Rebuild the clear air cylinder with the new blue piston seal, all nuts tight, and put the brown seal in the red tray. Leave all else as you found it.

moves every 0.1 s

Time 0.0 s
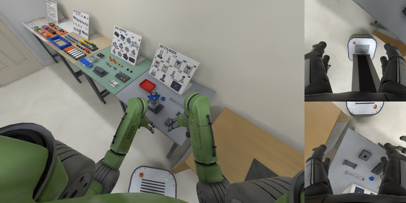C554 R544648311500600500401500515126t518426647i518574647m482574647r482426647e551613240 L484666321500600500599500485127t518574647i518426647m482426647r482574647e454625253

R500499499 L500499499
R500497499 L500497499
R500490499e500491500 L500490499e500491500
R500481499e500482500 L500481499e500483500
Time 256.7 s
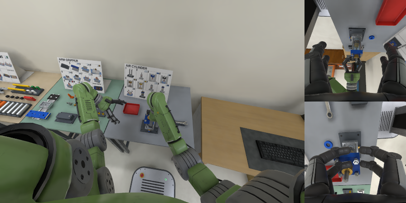C554 R506672333500600500476500403015t518484630i518515630m482517631r482484630e538630265 L447660345564576490515500599127t518574647i518426647m482426647r482574647e440614282

R498498493500542500500
R497500493500544500500
R496499494500544500500m500499500
R496499495500544500500
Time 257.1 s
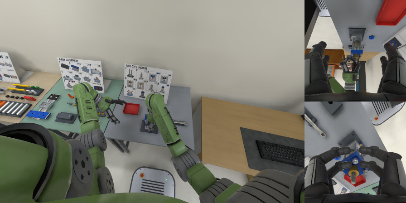C554 R505672331500600500430500429015t518484630i518515630m482516630r482484630e538632264 L447660345564576490515500599127t518574647i518426647m482426647r482574647e440614282

R495499496500544500500
R494500496500544500500
R494499497500543501500
R495499498500540501500
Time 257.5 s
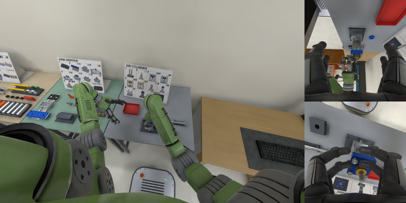C554 R502672329500600500400500491015t518484630i518515630m482516630r482484630e537634265 L447660345564576490515500599127t518574647i518426647m482426647r482574647e440614282

R497499499500526501500
R499500499500511500500
hold
hold
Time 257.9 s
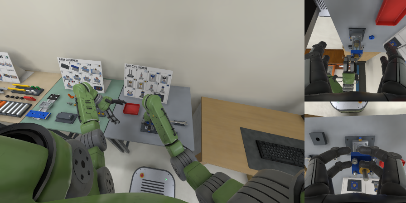C554 R501672330500600500401500516015t518484630i518515630m482516630r482484630e536635265 L447660345564576490515500599127t518574647i518426647m482426647r482574647e440614282

Rt500503500i500498500m500497500r500502500
Rt500505500i500495500m500495500r500505500
R501499499m500495500
Rt500504500i500495500m500495500r500505500
Rt500503500i500495500m500495500r500499500
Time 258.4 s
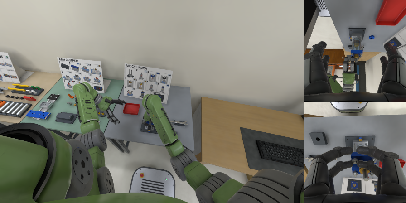C554 R501672330500600500401500515005t518489630i518510630m482511631r482487631e536635265 L447660345564576490515500599127t518574647i518426647m482426647r482574647e440614282

Rt500503500i500495500m500499500
Rt500503500i500495500m500500499r500499499
Rt500504500
Rt500504500m500501500
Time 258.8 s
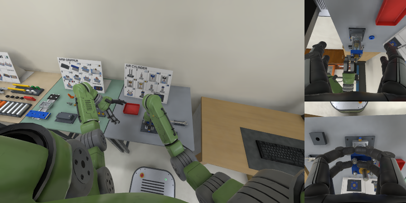C554 R501672330500600500401500515000t518493631i518506631m482511630r482486630e536635265 L447660345564576490515500599127t518574647i518426647m482426647r482574647e440614282

Rt500501498i500496497m500496498r500504498
Rt500503497i500492495m500492497r500508497
Rt500504497i500491495m500491496r500509497
R502499499500497500500t500505497i500491495m500490495r500509496
R504500499500482500500m500490494r500510495
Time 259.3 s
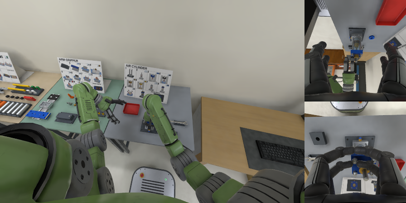C554 R501672330500600500401500514000t518493630i518504630m482510631r482487631e536634265 L447660345564576490515500599127t518574647i518426647m482426647r482574647e440614282

R506500499500466500500t500506496i500491494m500489493r500511494
R508500500500458500500i500490494m500488493r500512494
R508500500500457500500t500507496i500489493m500487492r500513493
R508500501500456500500i500488493m500485492r500514492
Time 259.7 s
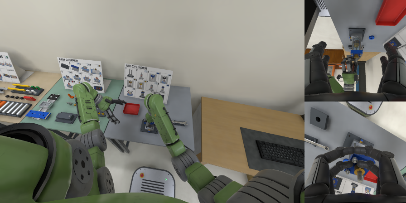C554 R503672330499600500405500469000t518493630i518504630m482511631r482486631e537633264 L447660345564576490515500599127t518574647i518426647m482426647r482574647e440614282

R508500501500456500500t500508495i500488492m500484491
R508500501500456500500i500487491m500484490r500514491
R508501502501456500500t500509494i500486491m500483489r500514491
R509501502501456500500i500485490m500483489r500515491
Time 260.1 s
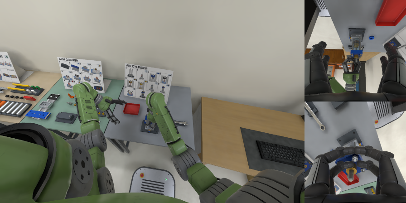C555 R505672331499600499449499414000t518493630i518504630m482509631r482495627e539631264 L448660345564576490515500599127t518574647i518426647m482426647r482574647e441614281

R510499504501459499500t500510493i500484489m500483489
R510499503501474499500t500511493i500484489m500483489r500508496
Ri500483488m500482487r500509495
Rt500512493m500481486
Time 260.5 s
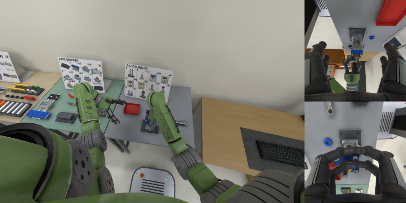C554 R506671333499600500485500401000t518494630i518504630m482507631r482495626e539629266 L448660345564576490515500599127t518574647i518426647m482426647r482574647e442615282

Rt500512492i500482487m500482486r500512493
hold
R505502500t500507494i500488491m500488490r500507496
R503502500t500498498i500501497m500499496r500497501
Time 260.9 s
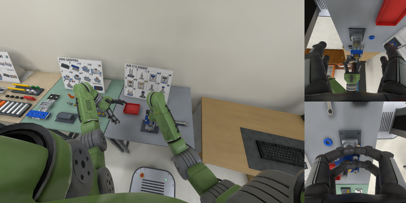C554 R506672334500600501485500401000t518494630i518504630m482507631r482495626e539629266 L448660345564576490515500599127t518574647i518426647m482426647r482574647e441615282

R502501500t500491501i500511500m500508499r500490504
R502501500t500491502i500512501m500509500r500488505
Rt500493502m500510501r500487505
Rm500505501r500489504
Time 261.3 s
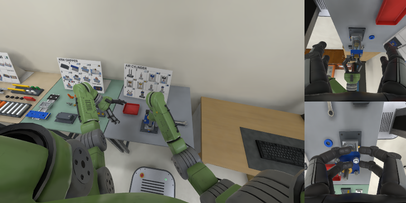C554 R505672334500600500485500401013t518485631i518514630m482515630r482487629e537629266 L447660345564576490515500599127t518574647i518426647m482426647r482574647e440614282

R500500499m500501501r500491504
R501500499m500499500
R503500499
Rr500494503
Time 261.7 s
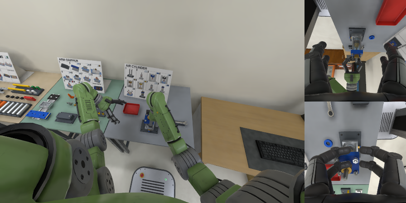C554 R506672333500600500485500401016t518484631i518516630m482516631r482480632e538629266 L447660346564576490515500599127t518574647i518426647m482426647r482574647e440614282

R503500500
Rr500502499
Rr500505498
hold
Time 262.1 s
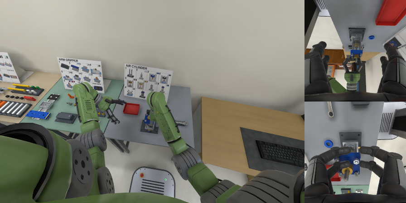C554 R506672333500600500485500401016t518484631i518516630m482516631r482481631e538629265 L447660345564576490515500599127t518574647i518426647m482426647r482574647e440614282

hold
R500498499r500502499
R500497499
R501497499
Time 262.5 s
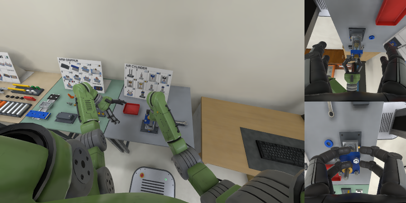C554 R506671333500600500485500401016t518484631i518516630m482516631r482484630e538629266 L447660345564576490515500599127t518574647i518426647m482426647r482574647e440614282

R501497499
R501496499
hold
R501498498
